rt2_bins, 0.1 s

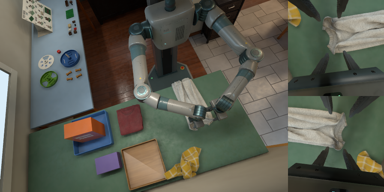R 703 -63 103, -1 0 -100, 100 2 -1, 60. L 696 83 101, -2 0 -100, -100 -2 2, 60. Base. Camera 898 -292 1244, -40 -4 -91, 27 95 -16

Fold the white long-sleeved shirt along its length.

0 128 128 128 128 128 128 136 128 128 128 128 128 128 135 128 128 128
